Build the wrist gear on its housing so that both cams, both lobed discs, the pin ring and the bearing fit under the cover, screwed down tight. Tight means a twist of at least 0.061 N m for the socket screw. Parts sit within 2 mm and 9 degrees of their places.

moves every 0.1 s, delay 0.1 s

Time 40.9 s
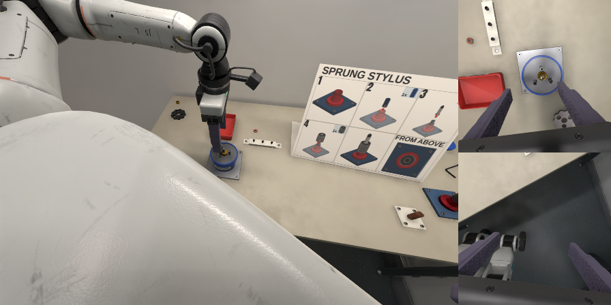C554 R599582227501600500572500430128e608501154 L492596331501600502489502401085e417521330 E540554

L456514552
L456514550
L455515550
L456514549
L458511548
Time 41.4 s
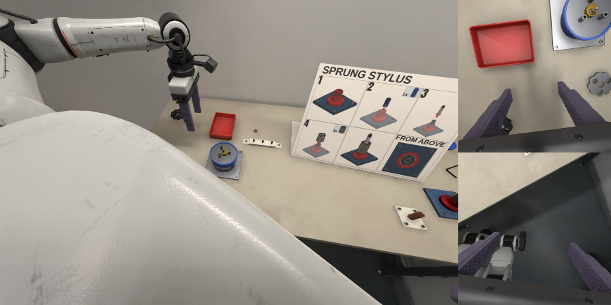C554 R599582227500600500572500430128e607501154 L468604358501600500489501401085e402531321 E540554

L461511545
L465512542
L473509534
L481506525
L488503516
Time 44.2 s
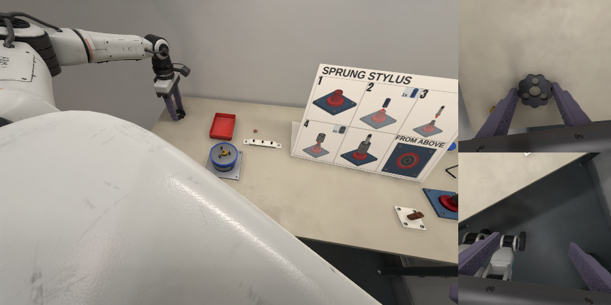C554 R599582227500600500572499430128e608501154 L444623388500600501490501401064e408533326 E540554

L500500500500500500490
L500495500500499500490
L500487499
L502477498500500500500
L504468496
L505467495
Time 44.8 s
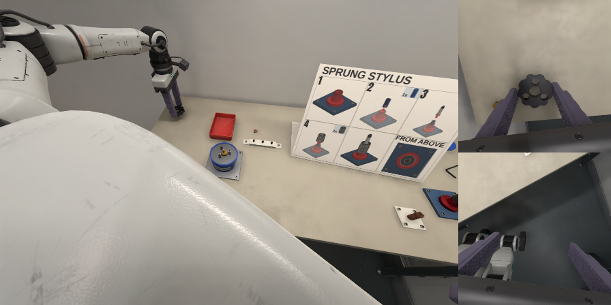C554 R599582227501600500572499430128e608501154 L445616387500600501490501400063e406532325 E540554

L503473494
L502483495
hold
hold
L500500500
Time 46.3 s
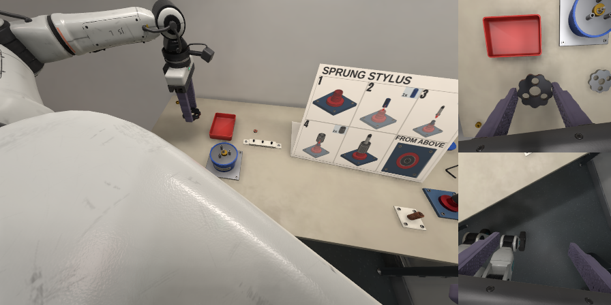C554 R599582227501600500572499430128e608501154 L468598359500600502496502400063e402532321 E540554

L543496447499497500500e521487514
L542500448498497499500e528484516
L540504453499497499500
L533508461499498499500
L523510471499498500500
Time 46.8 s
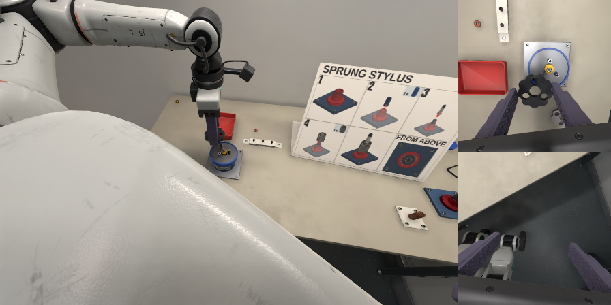C554 R599581227501600500572499430128e607501154 L492596330500600502502502400063e415524329 E540554

L514509483
L506509493
L502507498
hold
hold
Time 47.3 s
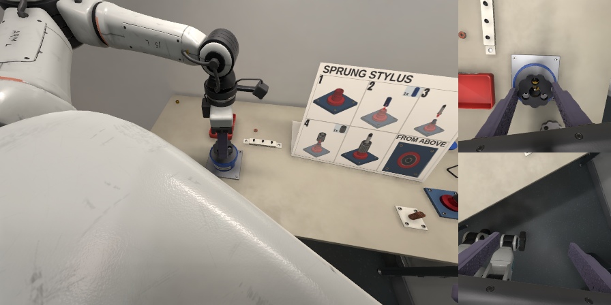C554 R599581227501600500572499430128e607501154 L497601323500600501503501400063e424523333 E540554

hold
L501501501
L502503501500501500500
L502505500
L501505499
hold
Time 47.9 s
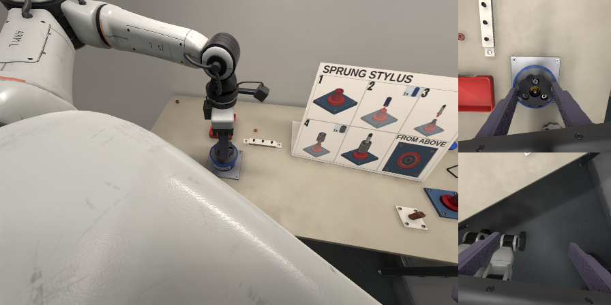C554 R599581227500600500572499430128e607501154 L498603323500600501502501400063e424523334 E540554

hold
hold
L500503500
L500506500
L500506500
L500504500
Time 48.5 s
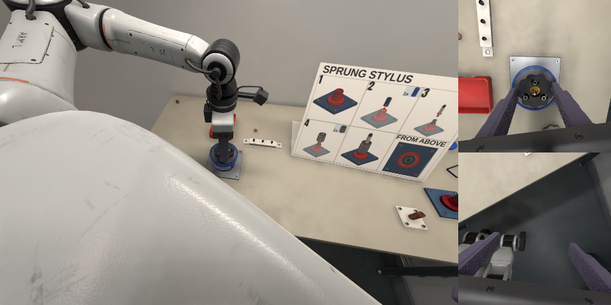C554 R599581227500600500572499430128e607501153 L498605323499600501502501400063e425524334 E540554

hold
L500500500
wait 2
L500502500
L500505500
hold
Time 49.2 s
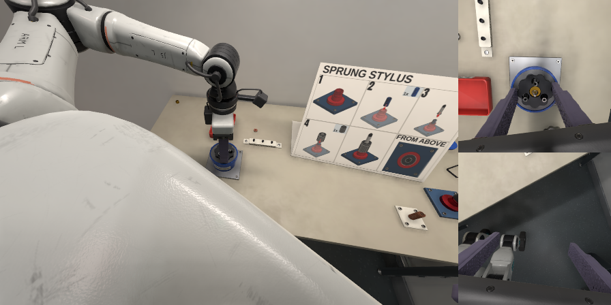C554 R599581227500600500572499430128e607501154 L498607323500600501502501400063e425525334 E540554

hold
L500501500500500500514
L500501500500500500511
L501500501
hold
L500500500
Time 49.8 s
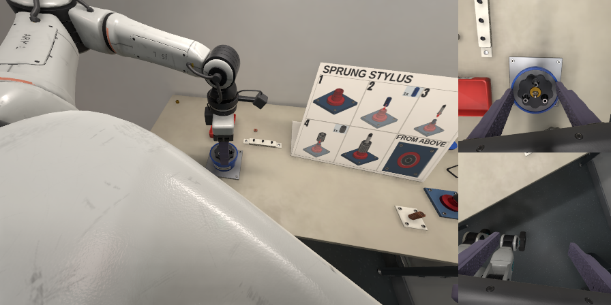C554 R599581227500600500572499430128e607501154 L498607324500600501502501400076e425525334 E540554

hold
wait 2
L500499500
L499491500
L498481501
L494474507501504500500e489491495
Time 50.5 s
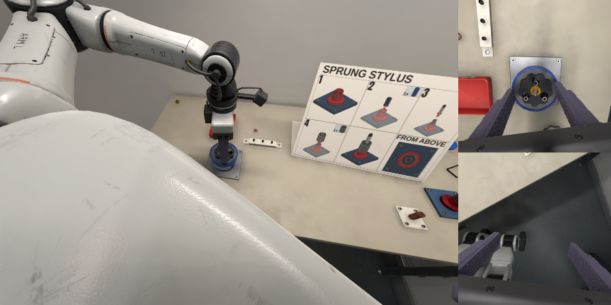C554 R599581227500600500572499430128e607501153 L497604323500600501502501400074e425525334 E540554

L488471516501510500500
L479480531502519500500
L470491544503526500500
L466497551503529501500
L466499554504530501500
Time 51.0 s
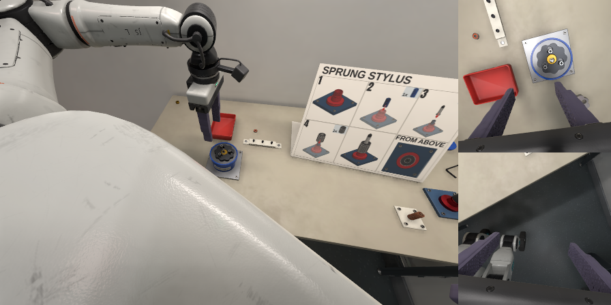C554 R599582227500600500572499430128e608501154 L487595339501600504471505405074e413526328 E540554

L467501554504529502500
L467501553504529502500
L467501552505530503500
L466501552505530503500
L466500552505529503500
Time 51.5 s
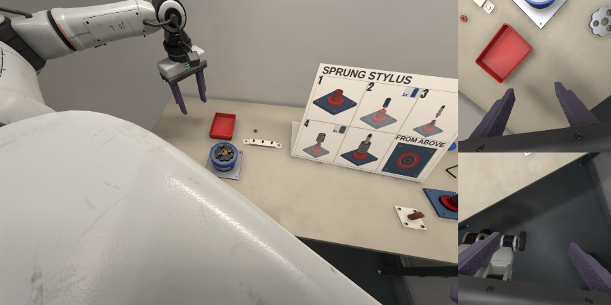C554 R599582227500600500572500430128e608501154 L468595368503599510424508436074e404531322 E540554

L465499552505529503500
L465500552505530504500e504496502
L467502552505529505500
L468501549506527505500
L470501544505525504500
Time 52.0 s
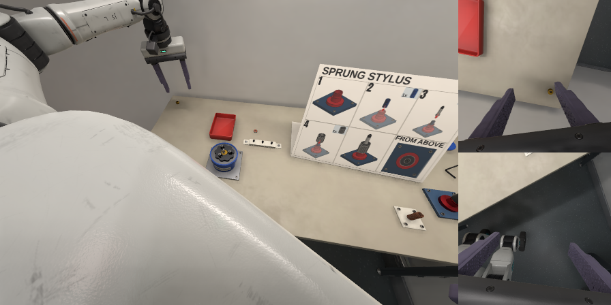C554 R599582227501600500572499430128e608501154 L449595396504599515401506486074e405531323 E540554

L477500534504519503500
L486501523503513503500
L492501514503508503500
L495500510502505502500
hold
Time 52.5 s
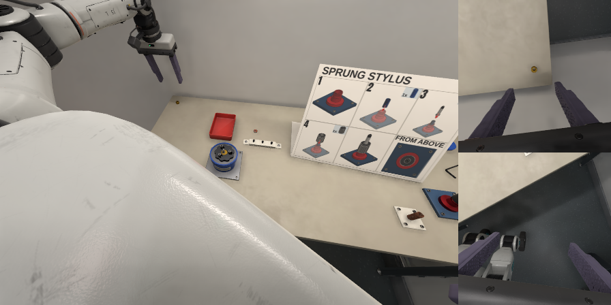C554 R599582227500600500572499430128e608501154 L439596410504598519401501514074e410530327 E540554

hold
hold
hold
L500507500500500500460
L501517500
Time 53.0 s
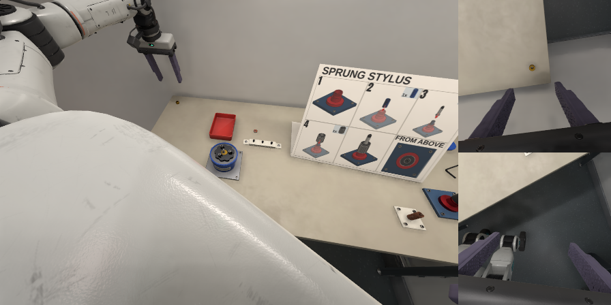C554 R599582227501600500572499430128e608501154 L438596411504598519401501515074e410530327 E540554

L502530498
L502540496
Re499500500 L500541496e499506499
L498537497e501504500
L500527498501500499500
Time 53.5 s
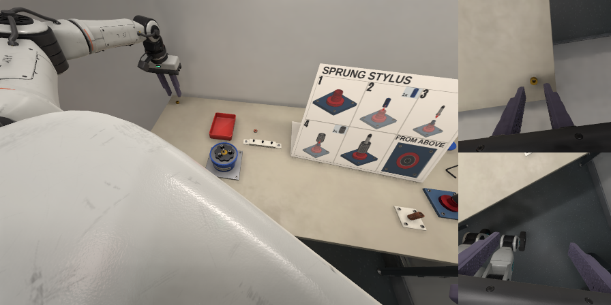C554 R599582227500600500572500430128e607501154 L439614409503598519401500515034e411533327 E540554

L500519499
L500512500
L501507500
L500503501
hold
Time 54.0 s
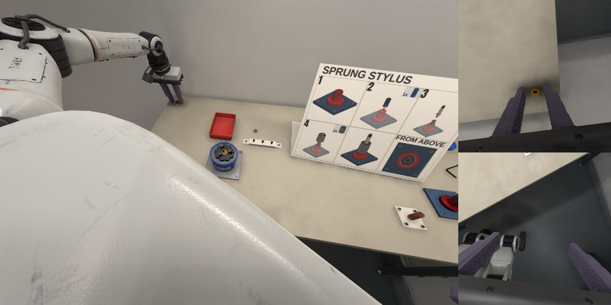C554 R599582227501600500572499430128e607501154 L439622409504598520401501515034e411534328 E540554

L500500500
hold
L500500500500500500465
hold
hold
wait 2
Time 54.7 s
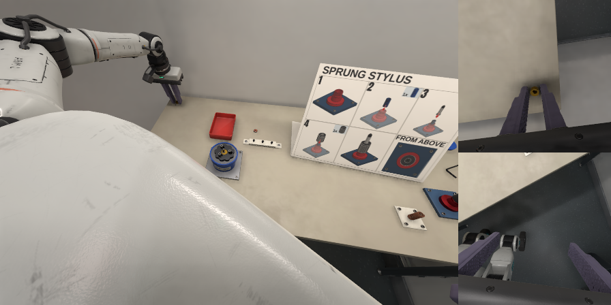C554 R599582227500600500572499430128e607501154 L439622409504598520401501515016e412535328 E540554

hold
L500498500
L499491500
L499483500
L501474499
L502468497
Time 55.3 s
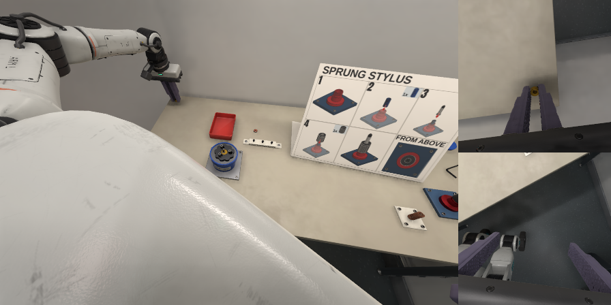C554 R599582227501600500572499430128e607501154 L439618409504598520401501515015e410534327 E540554

L504471495
L505478495
L503488497
hold
hold
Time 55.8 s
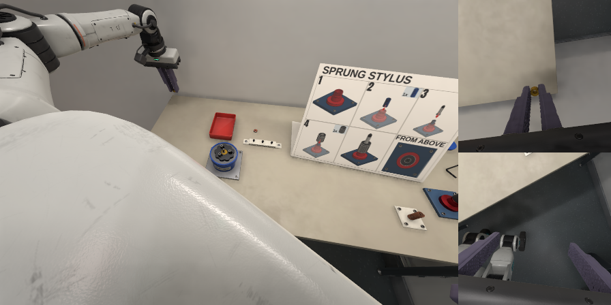C554 R599582227500600500572499430128e607501154 L440605407504598520401501515015e408532325 E540554

L505502494
L510505485
L517510475
L523514466
L527517458
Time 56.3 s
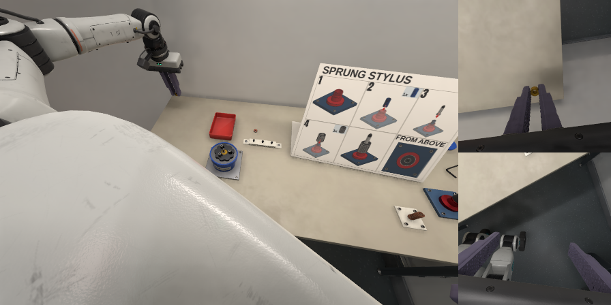C554 R599582227500600500572499430128e607501154 L445608401504598520401501515015e404533323 E540554

L529519456
L524519464
L517518475
L508516486
L502513495
